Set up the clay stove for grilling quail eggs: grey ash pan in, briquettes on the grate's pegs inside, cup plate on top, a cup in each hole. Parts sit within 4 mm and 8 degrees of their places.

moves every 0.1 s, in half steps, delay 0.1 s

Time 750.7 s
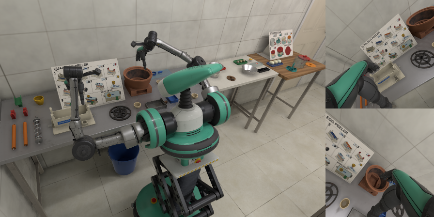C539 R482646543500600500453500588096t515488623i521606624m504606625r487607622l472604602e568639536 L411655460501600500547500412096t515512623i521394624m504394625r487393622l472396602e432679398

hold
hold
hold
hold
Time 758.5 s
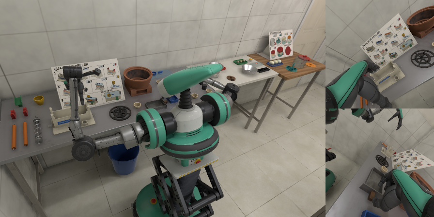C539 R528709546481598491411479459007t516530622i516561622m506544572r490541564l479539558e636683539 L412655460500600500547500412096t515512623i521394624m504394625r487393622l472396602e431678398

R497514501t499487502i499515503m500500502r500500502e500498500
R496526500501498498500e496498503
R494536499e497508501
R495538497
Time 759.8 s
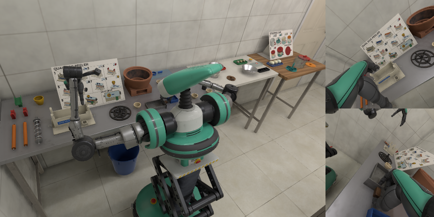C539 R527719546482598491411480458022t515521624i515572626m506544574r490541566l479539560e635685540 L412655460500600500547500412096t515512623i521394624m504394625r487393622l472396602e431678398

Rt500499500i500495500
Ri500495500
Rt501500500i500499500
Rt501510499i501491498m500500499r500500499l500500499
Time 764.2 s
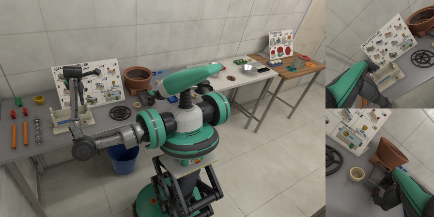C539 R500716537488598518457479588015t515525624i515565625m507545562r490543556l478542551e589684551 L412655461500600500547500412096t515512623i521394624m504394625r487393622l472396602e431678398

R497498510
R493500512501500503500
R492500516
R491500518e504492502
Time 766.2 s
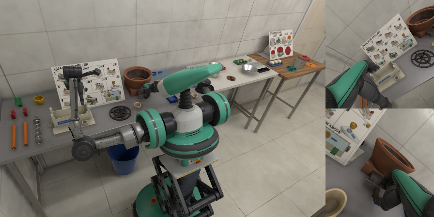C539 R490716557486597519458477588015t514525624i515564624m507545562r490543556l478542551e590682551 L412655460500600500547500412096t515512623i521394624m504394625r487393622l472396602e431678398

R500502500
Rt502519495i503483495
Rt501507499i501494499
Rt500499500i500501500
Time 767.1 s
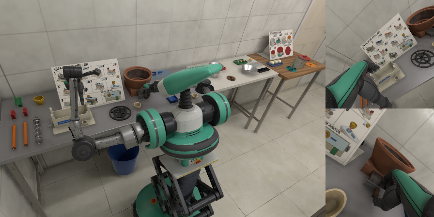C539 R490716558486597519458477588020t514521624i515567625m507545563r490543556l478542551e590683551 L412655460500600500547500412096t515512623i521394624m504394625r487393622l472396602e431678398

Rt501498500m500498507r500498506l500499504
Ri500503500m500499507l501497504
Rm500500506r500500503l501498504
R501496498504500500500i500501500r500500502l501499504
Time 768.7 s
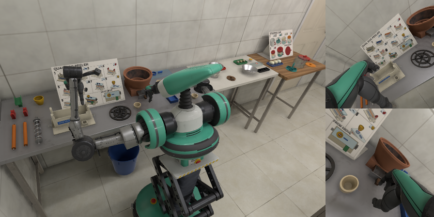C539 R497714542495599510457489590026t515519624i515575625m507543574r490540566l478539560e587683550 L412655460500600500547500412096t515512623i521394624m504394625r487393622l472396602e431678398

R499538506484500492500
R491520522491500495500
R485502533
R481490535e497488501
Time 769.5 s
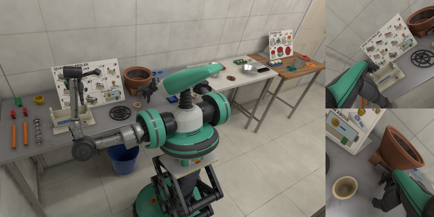C539 R492719551501600499457501590025t515519624i515574625m507543574r490540566l478539560e585683550 L412655460500600500547500412096t515512623i521394624m504394625r487393622l472396602e431678398

R490498519
R494498511
hold
hold
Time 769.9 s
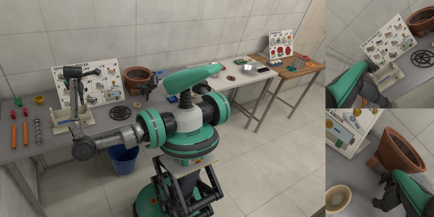C539 R490719555501600499457501590025t515519624i515574625m507543574r490540566l478539560e584683550 L412655460500600500547500412096t515512623i521394624m504394625r487393622l472396602e431678398

R502500501
Lr500502500
Ri499502500 Li501500500m501500500r500520501l501508504
Li502500500m502500500r501551487l503537506
Li502500500r502562457l507561486
Lr502541448l506552460
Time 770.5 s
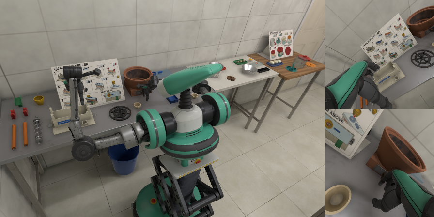C539 R490719555501600499456501590025t515519624i515574625m507543574r490540566l478539560e584683550 L412655460500600500547500412096t515512623i523395624m505394625r488433616l474422609e431678398

Ri500502500 Ll504525456
Lr501501485l500503475
Lr500500495l501500492
R501498498 L501502503t500498501i500506501m500503500r500500497l501500495
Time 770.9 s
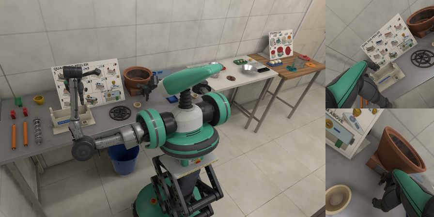C539 R490719555501600499457501590025t515519624i515575625m507543574r490540566l478539560e584683550 L412655460500600500547500412096t515512623i523394624m506394625r490460568l478461564e431678398

R506490489 L510512515500506500500t500492501i500511501m500508500
R512482481 L521524529502512501500t500489501i501514501m500512500
R514470478i500499500 L530538541502518501500t500488501i501512500m500512500l500500499
R515462481 L536550551502522501500t500488500i500511500m500512500
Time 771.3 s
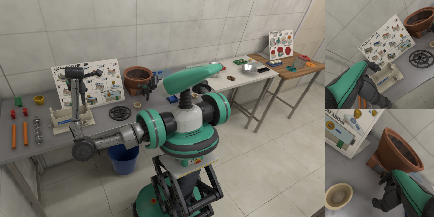C539 R492716552500600499457501590026t515519624i515576625m507543574r490540566l478539560e585682550 L415659465500600501542501409082t515503624i524408626m506404625r490460566l479461560e431682399

R522456493500498500500 L543560559502526501500t500488500i500511500m500512500
R536454508 L549564566504528500500t500488500i500511500m500512500
R552442516500498500500e548472507 L549564569504528500500t500488500i500511500m501512500
R564432520500496500500e558468506 L549564569504530500500t500490500i500505500m501511500
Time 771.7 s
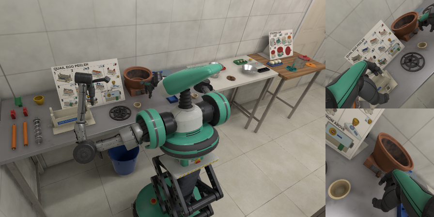C539 R498707552500600500456500590026t515519624i515575625m507543574r490540566l478539560e591678551 L424672478499600502523502403053t515488625i524422626m506419625r490460566l479461560e432689401

R569426523e562470503 L549566566504530500500t500492500i500504500m500505500
R571428524498496499500e564474500 L546566567504530500500t500497500m500503500
R574426523 L545566569504530500500t500501500
R577424525500498500500 L547566570504530500500t500495499i500504499m500504499r500499499l500500499
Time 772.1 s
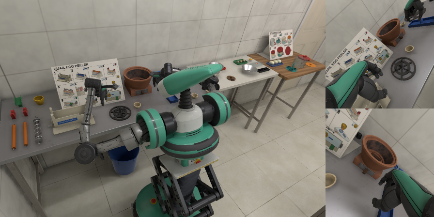C539 R513691557500600500453500588026t515519624i515575625m507543574r490540566l478539560e605672551 L435686493500600504501504400037t515480625i524428626m506427625r490460566l479461560e432692402

R576426522500496500500 L548568568504528500500t500498500i500501500m500501500r500499500l500499500
R574430523 L546566567504526500500
R565438523501498498500 L541558560505524498500
R554448522501498498500 L533546549505520498500i500499500
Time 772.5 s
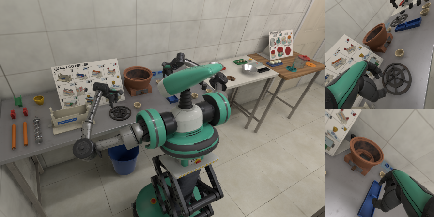C539 R529676561499600500452500587026t515519624i515575625m507543574r490540566l478539560e617668548 L445701507501600505481505402034t515478624i524429626m506429625r490459566l478460560e430688405

R539460516498498499500 L523536537503516499500l500501500
R528470510 L516528525502510501500
R516484504500498500500 L510516512
Ll501500500
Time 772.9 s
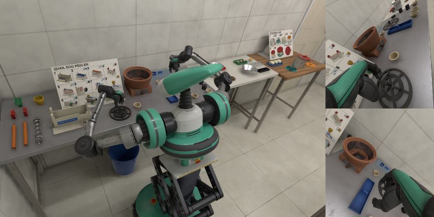C539 R537668564500600499450500587026t515519624i515575625m507543574r490540566l478539560e621667547 L450708514502600507471507405035t515478625i524428625m506429625r490459566l478461560e430694411

hold
hold
L498516499501502498500
L498534499
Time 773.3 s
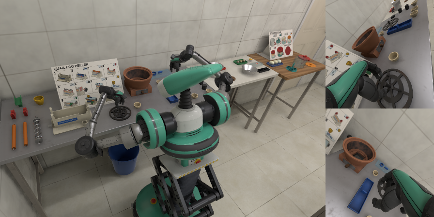C539 R537668564500600500450500587026t515519624i515575625m507543574r490540566l478539560e621667547 L450709514502600507471508405035t515478625i524428625m506429625r490459566l479461560e430695411

L499538497
L501532498
L501520498
hold
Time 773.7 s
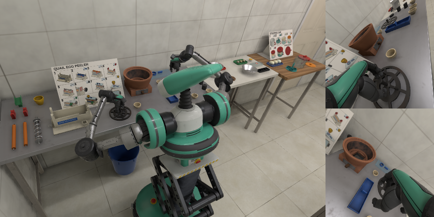C539 R537668564500600500450500587026t515519624i515575625m507543574r490540566l478539560e621667547 L450716514503600507470508405035t515478625i524428625m506429625r490459566l479461560e431695408

L500500500
hold
Lt500497500i500503500m500503500
Lt500494500i500505500m500505500
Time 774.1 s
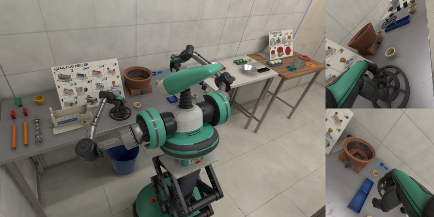C539 R537668564500600500450500587026t515519624i515575625m507543574r490540566l478539560e621667547 L450717514503600508470508405034t515477625i524429625m506429625r490459566l479461560e431695408

Li500505500m500505500
Lt500495500i500506500m500505500
Lt500495500i500506500m500505500
Lt500495500i500506500m500505500
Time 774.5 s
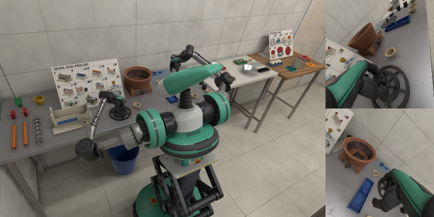C539 R537668564500600500450500587026t515519624i515575625m507543574r490540566l478539560e621667547 L450717514503600508470508405020t515471625i524436626m506436625r490459566l479461560e431695408

Lt500496500i500506500m500505500
Lt500495500i500506500m500505500
Lt500495500i500506500m500505500
Lt500495500i500506500m500505500
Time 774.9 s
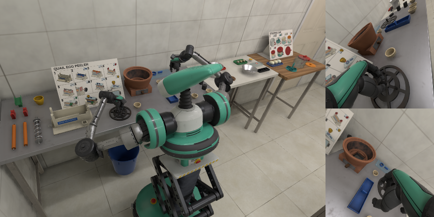C539 R537668564500600500450500587026t515519624i515575625m507543574r490540566l478539560e621667547 L450717514503600508470508405008t515465625i524443626m506442625r490459566l479461560e431695408

Lt499500500i500504500m500505500
Li499501499m500506500
Lt500493498i499505498m500502499
Lt501486496i498507497m499503497r500500498l500500498
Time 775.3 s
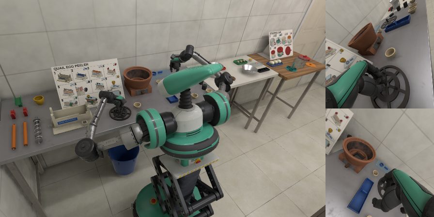C539 R537668564500600500450500587026t515519624i515575625m507543574r490540566l478539560e621667547 L450716514503600508470508405005t515465625i524445626m507446626r490459566l479461560e431695408

Lt501485496i498508498r500500497
Lt501487496i498507498m500503498l501500497
L500496500r500500497
L500484500i498508497m500504498r500500497l501499497
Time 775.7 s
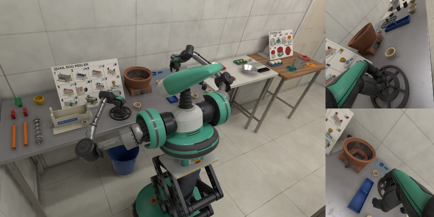C539 R537668564500600500450500587026t515519624i515575625m507543574r490540566l478539560e621667547 L450716513503600507470508405003t515463625i524445626m506446625r490459563l479461557e431695408

L502466501
L501448503t502487496i498509497m499505498r500500497l500500498
L501436503t502485494i498509496m500506497l500500498
L503430504500498500500t503484494i497510496m500506497r500499497l500500498
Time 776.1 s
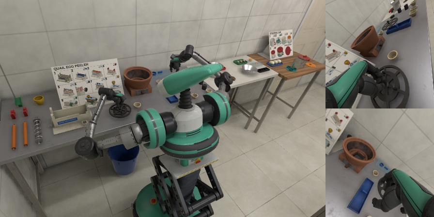C539 R537668564500600500450500587026t515519624i515575625m507543574r490540566l478539560e621667547 L450707514503600507470508405002t515463625i525446626m506446625r490460560l479460554e430695412

L504428509500494500500l500499498
L508428520500492500500r500499498
L511428531500490500500r500499498l500499499
L512428542500484500500
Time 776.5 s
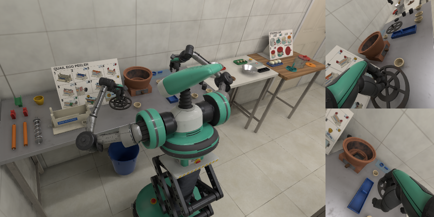C539 R537668564500600500450500587026t515519624i515575625m507543574r490540566l478539560e621667547 L452693518503600507475508403002t515463624i524445626m506446625r490458557l478459552e429694424

L515430553500478500500
L518434568502474501500
L521440579502470501500
L524448587502468501500
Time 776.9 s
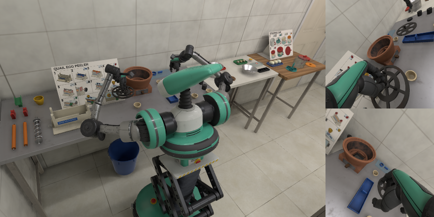C539 R537668564500600500450500587026t515519624i515575625m507543574r490540566l478539560e621667547 L455680532501600507494507400002t515463624i524445626m506446625r490458556l478459552e430689445

L527456591502466501500
L529466595502464501500
L531474596502464501500
L532480594502464501500
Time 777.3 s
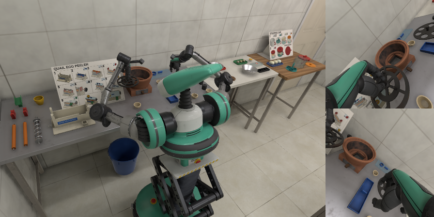C539 R537668564500600500450500587026t515519624i515575625m507543574r490540566l478539560e621667547 L461673552499600507519507402002t515463624i524445626m506446625r490458556l478459552e438680466

L532486594502464501500
L531496596502464501500
L528502596504464502500
L526508593504466502500
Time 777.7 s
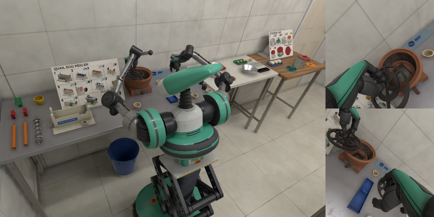C539 R537668564500600500450500587026t515519624i515575625m507543574r490540566l478539560e621667547 L468672572497600506545507411002t515462624i524445626m506446625r490458556l478459552e452672482

L524510587503468499500
L522512575502472501500
L517512559504478502500
L508512536504486502500
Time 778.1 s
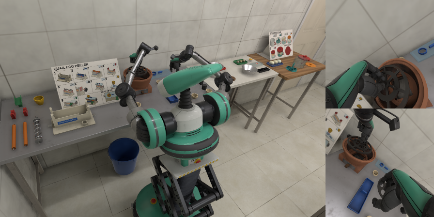C539 R537668565500600500450500587026t515519624i515575625m507543574r490540566l478539560e621667547 L473675588495600505562507422002t515462624i524445626m506446625r490458556l478459552e469665493

L501510519502492501500
L499504506
hold
L501498498
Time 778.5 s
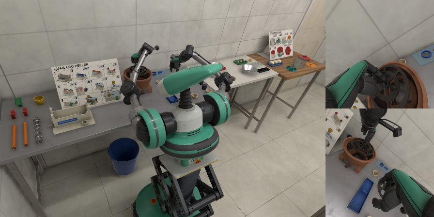C539 R537668564500600500450500587026t515519624i515575625m507543574r490540566l478539560e621667547 L473676591495600506565508424002t515462624i524445626m506446625r490458556l478459552e472665494

hold
L501500498
L500512496500496500500
L501532494500494500500
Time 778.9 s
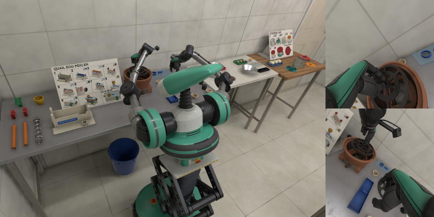C539 R537668564500600500450500587026t515519624i515575625m507543574r490540566l478539560e621667547 L473678591495600506565508425002t515462624i524445626m506446625r490458556l478459552e471666494

L501554494498494499500
L500572496e481540492
L502578496500498500500e480542491
L499572497
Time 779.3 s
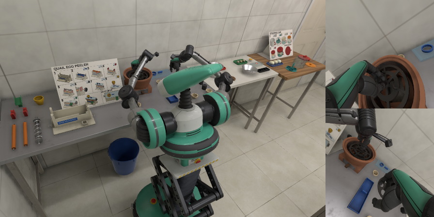C539 R537668564500600500450500587026t515519624i515575625m507543574r490540566l478539560e621667547 L473693590495600505568507427002t515462624i524445626m506446625r490458556l478459552e467675492

L501554498
L503534499
L503514499
hold
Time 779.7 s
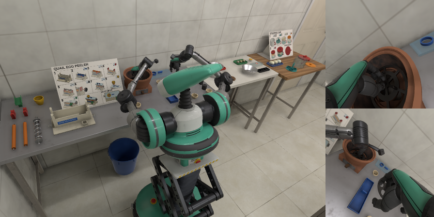C539 R537668564500600500450500587026t515519624i515575625m507543574r490540566l478539560e621667547 L473701590495600505568508427002t515462624i524445626m506446625r490458556l478459552e466680492

hold
hold
L500496500i497511496m499505498r499499499l500499499
hold
hold
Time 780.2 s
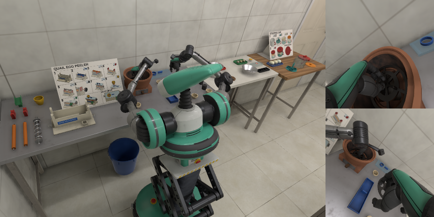C539 R537668564500600500450500587026t515519624i515575625m507543574r490540566l478539560e621667547 L473701590495600505568507427001t515462624i524445626m505447625r490457556l478458551e467680492

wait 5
Rt500496500i500503500 L501498498t502490497i498508497m500503499
Rt500494500i500506500 Lt500497499i499502499m500501499
Ri500505500 Lt500501500i500499500m500499500
Lt500501500i500499500m500499500
Lt500502500i500498500m500498500
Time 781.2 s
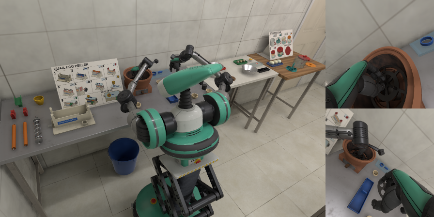C539 R537668564500600500450500587034t515513624i515580625m507543574r490540566l478539560e621667547 L473701590495600505568507427005t515464624i525443627m505445625r490457556l478458551e466680492

L500500500t500502500i499498500m500497500
Lt500506500i499493499m500493500r500501502l500501501
Lt500511500i499488499m500487500r500501504l500502504
Lr500502507l501503504
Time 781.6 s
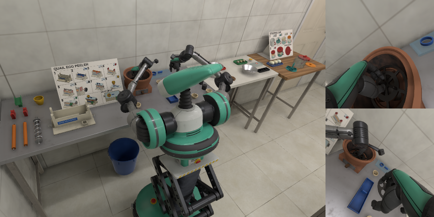C539 R537668564500600500450500587034t515513624i515581625m507543574r490540566l478539560e621667547 L473701590495600505568507427018t515470625i524436626m505438625r490458557l478459552e467680492

Li500494500m501493500l501501505
Lr500500502
Lr500500502l500500503
R504502502 L500496500r500500502
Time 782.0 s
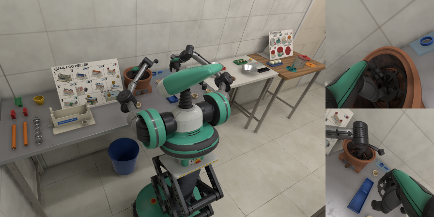C539 R537668564500600500450500587034t515513624i515581625m507543574r490540566l478539560e621667547 L473701590495600505568507427030t515476624i524430626m506431625r490459563l478460557e467680492

R513510514500502500500 L498484499r500501503l500500502
R524518527 L496466498i500501500r500500502
R539526537500504500500 L499444497l501500501
R552532548 L500428496r500500501
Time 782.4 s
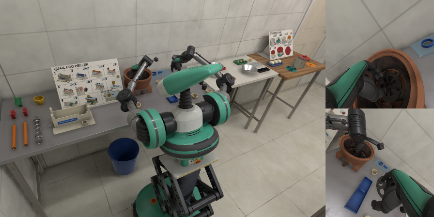C539 R542672569500600500451500587034t515513624i515581625m507543574r490540566l478539560e627669545 L473695590495600505568507427030t515476624i523431626m506431625r490460566l478461559e467676492

R563538556500504500500 L496424486
R569540562500506500500 L491436470498502499500
R570538564501506498500 L477452445496506498500
R570536564501504498500 L463466424496508498500e425498454
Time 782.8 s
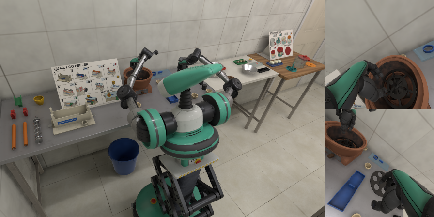C539 R557680582500600499454501589034t515513624i515581625m507543574r490540566l478539560e639673538 L471681584495600504566506426030t515476624i523431626m506431625r490460566l479461559e463671490

R569538562502504501500 L459472410497510496500e415496442
R571540562502506501500 L462472405497510496500e425502440
R572542565500506500500 L464474406495510497500e438508442
R571542567500506500500 L462476410495510497500e445508441
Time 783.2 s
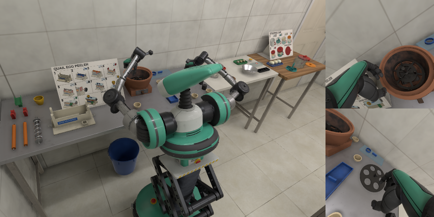C539 R572689596500600499458501591034t515513624i515581625m507543574r490540566l478539560e648674530 L462675565497600504561505421030t515476624i523431626m506431625r490460566l479461559e447672478

R569542566 L459474410495508497500e449502439
R567538565503506499500 L460474413495508497500e449484430
R566540567 L468478424495508497500e457472432
R566540567500506500500 L474482439496506495500e467476439
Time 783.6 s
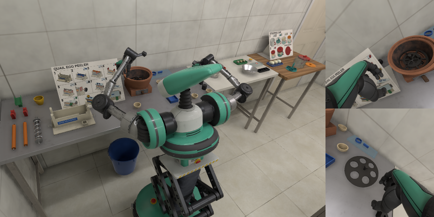C539 R587698610500600500461501592034t515513624i515581625m507543574r490540566l478539560e651675527 L454670547499600501556502417030t515476624i523431626m506431625r490460566l479461559e436670464

R568540568500506500500 L480486456497506496500e480488457
R564540563 L486492467e486492470
R553532553503504499500 L493494483e493490483
R542528540 L497498494498500499500
